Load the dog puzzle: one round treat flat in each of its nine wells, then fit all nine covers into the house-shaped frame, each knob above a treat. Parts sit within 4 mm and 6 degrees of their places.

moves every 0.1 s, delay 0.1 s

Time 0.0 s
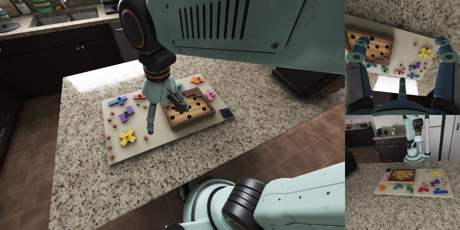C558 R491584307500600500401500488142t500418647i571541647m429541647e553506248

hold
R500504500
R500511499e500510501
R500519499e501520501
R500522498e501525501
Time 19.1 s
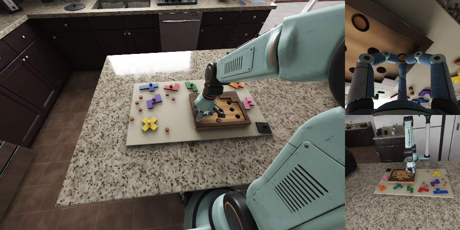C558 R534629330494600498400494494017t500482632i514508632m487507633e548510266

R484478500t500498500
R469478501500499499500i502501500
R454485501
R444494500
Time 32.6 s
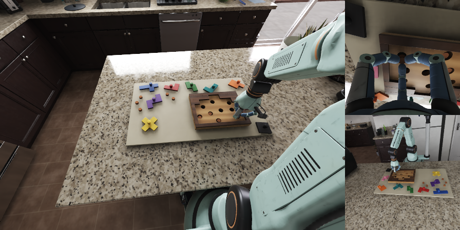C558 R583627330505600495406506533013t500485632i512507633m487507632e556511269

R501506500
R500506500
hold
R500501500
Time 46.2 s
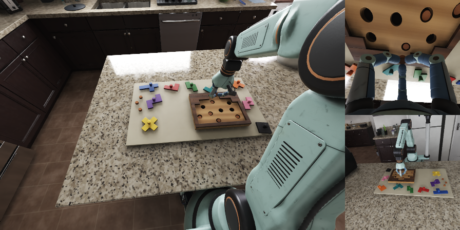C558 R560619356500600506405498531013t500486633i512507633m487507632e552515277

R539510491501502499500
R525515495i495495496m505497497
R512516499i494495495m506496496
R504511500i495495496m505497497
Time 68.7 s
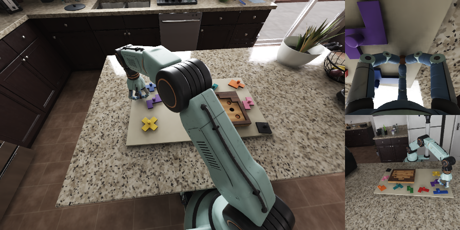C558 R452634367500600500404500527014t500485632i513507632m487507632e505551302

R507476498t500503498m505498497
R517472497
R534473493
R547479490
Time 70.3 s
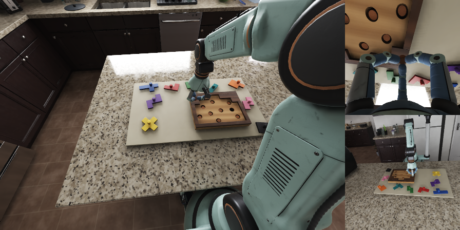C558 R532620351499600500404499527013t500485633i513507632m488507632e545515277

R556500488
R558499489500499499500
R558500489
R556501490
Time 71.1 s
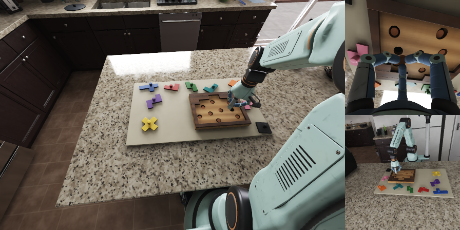C558 R577623342499600500403499526013t500485633i513507632m488507632e556512272

R504510500t500504497i495498497m505496496
Ri496499498m504496497
hold
Ri496498498
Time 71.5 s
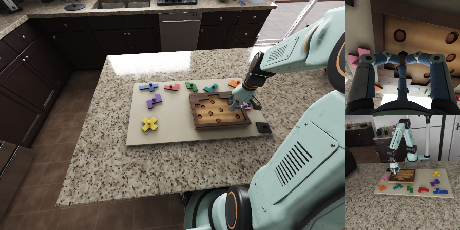C558 R579627342500600500403500526013t500485633i513507632m487507632e557514274

Rt500503498
R499503500
R499506499
R500508499
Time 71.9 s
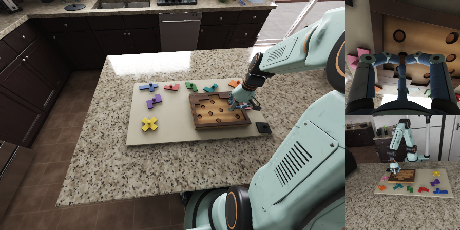C558 R579627341500600500403500526013t500485633i512507632m487507632e557514274

R500507500
R500504500
hold
R500500500
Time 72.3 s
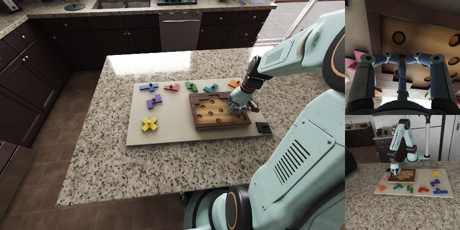C558 R579630341500600500403500526013t500485633i512507632m487507632e557514276

hold
Rt500503498i498499498m504497497
R500501500t500501499i499499499m501499499
Rt500499500i501501500m499501500
R500501500t500496500i503502500m497502500
R500499500t500494500i505503500m495503500
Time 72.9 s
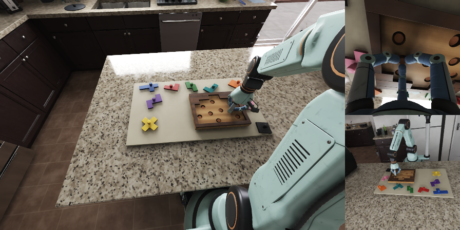C558 R579630341500600500403500526014t500485632i513507632m487507632e557514276

R500493500t500494500i505503500m495503500
R503486502i504502501
R513482507500499500500
R525482513m499501500
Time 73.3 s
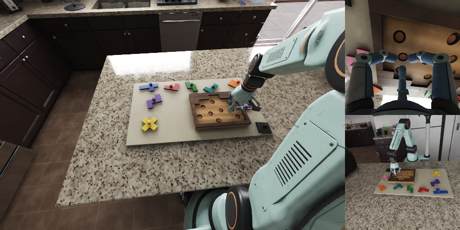C558 R579627342500600500403500526026t500479633i518510632m482510632e557514274

R538489519500499500500
R547496523500498500500
R546501523
R538504520500499499500
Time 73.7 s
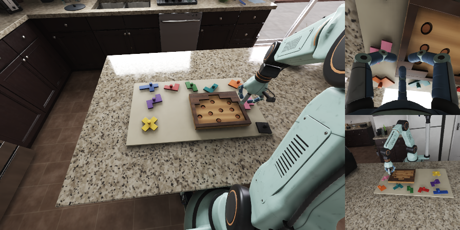C558 R595622349500600500403500524028t500478633i519511633m481511632e563517280

R526510513500499499500
R513514507
R504509503
hold
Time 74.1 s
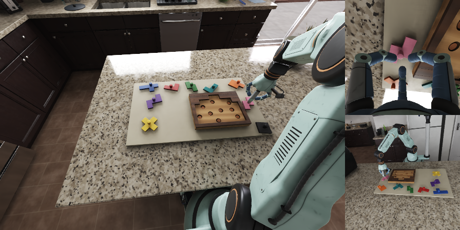C558 R607626356500600500403500523028t500478633i519511633m481511632e570523288

hold
R501508500
R501515501500499500500
R501516501
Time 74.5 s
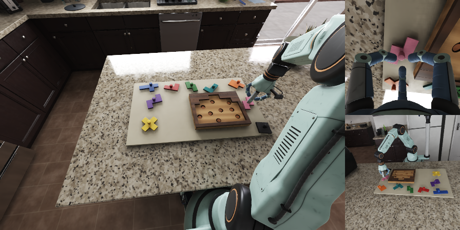C558 R607628356500600500403500523028t500478633i519511633m481511632e570524289

R500512501
R500507500
hold
hold
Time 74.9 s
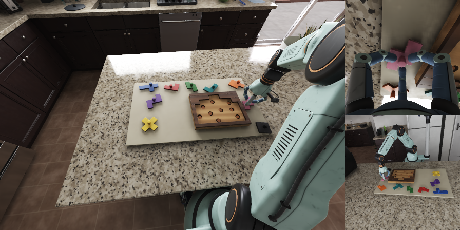C558 R607633356500600500402500522028t500478633i519511633m481511632e571526291

hold
R500501501t500505500i496497500m504498500
R500502501
Rt500505500i495497500m504498500
Rt500504500i495498500m504498500
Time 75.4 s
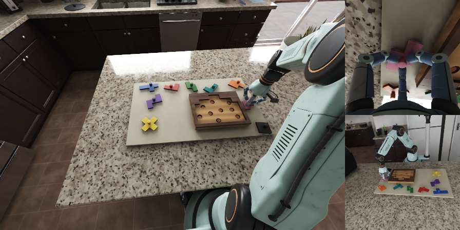C558 R607633356500600500402500522020t500482633i516509633m484509632e571526291

Rt500504500i495498500m504498500
Rt500498500i500500499m504497500
Rt500500499i499499499m500499500
R500499500t500505496i492495494m506496495
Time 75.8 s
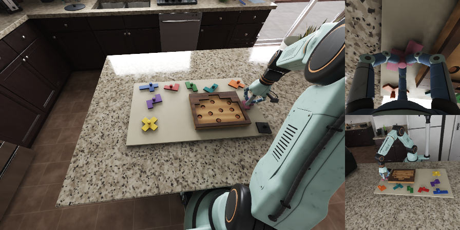C558 R607633356500600500402500522016t500483633i514508633m487507633e571526291

R500493499t500510494i486492490m511494491
R500487499500502500500t500510494m512494491
R499483499500510500500t500509495
R496481499500519500500i489492492
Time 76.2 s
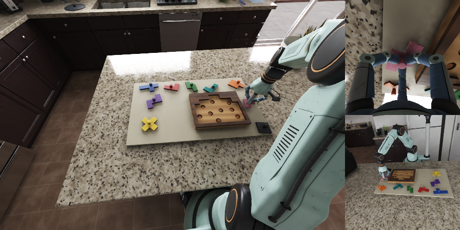C558 R607630356500600500403500525012t500485632i511507632m488507631e571525290

R490479499500526500500m511494493
R483480497500530500500t500510494i487491490m512493491
R477485496500533500500t500511493i485490489m514493490
R473491495500534501500t500512492i484490487m515492488
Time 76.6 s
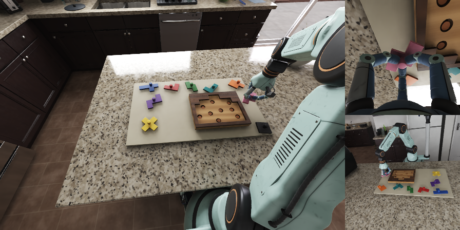C558 R602621355501600500422500562012t500485632i511507632m488507631e567521285

R471497496500533501500
R470499497500534500500
R470500497499534500500
R472501496500532501500
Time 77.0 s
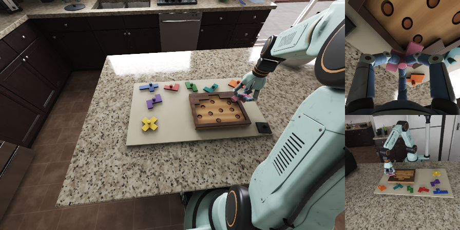C558 R589619353501600500463500593012t500485632i511507632m488507631e561517281

R475502497500529501500
R479504497500524501500
R486506499500518500500
R494507500500512500500
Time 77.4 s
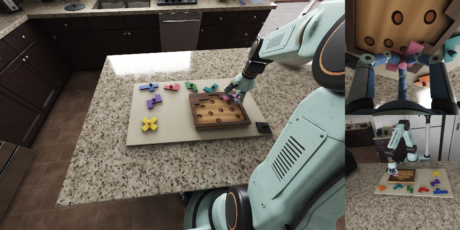C558 R578621352500600500503500600012t500485632i511507632m488507631e558516279

R498505500500507501500t500510493i487490489m513493490
Rt500508495i490492492m510494493
hold
hold
R500503500500498500500
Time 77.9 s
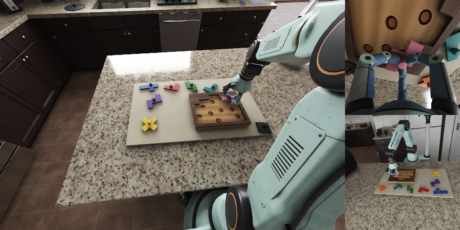C558 R577623352500600500512500599012t500485632i512507632m488506631e557516279

R500507500500497500500
R500509500
R499509500
R499508500
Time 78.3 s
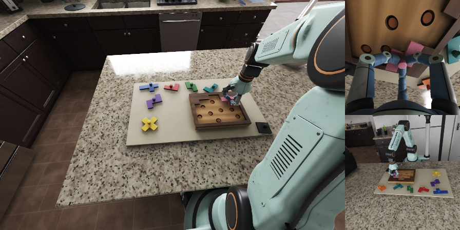C558 R577625352500600500509500600012t500485632i512507632m488506631e558517281

R500506500
R501505502
R502503503
R502502502
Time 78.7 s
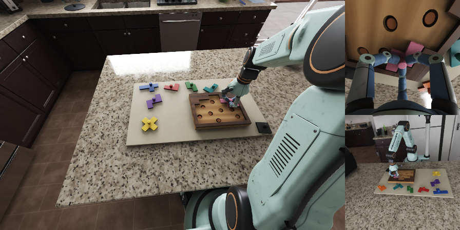C558 R577628352500600500509500600012t500485632i512507632m488506631e558518282

Rt500510494i488491490m512493491
Rt500511493i486490489m513493490
Rt500512492i485489487m515492488
Rt500509494i488491491m511494492
R500501500t500503499i496497498m504498498
R500500500t500499500i501500500m499500500
Rt500497500i503501500m497501500
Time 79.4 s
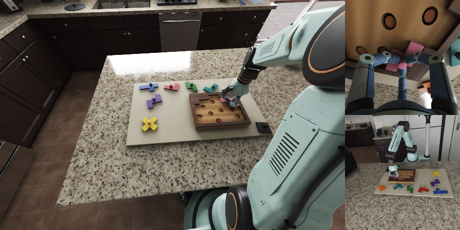C558 R578628353500600500509500600012t500485632i512507632m488507631e558518283

Rt500495500i504502500m496502500
Rt500493501i506504500m494504500
Rt500496501m495503501
Ri503502500m497502501
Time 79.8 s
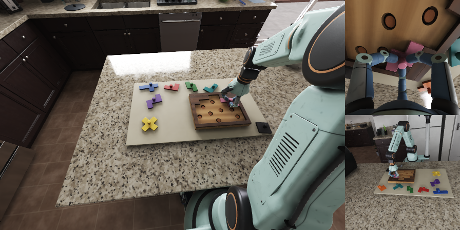C558 R578628353500600500509500600022t500479632i516509632m484509631e558518283

R500499500
R500493500
R501486502
R507484510500501500500
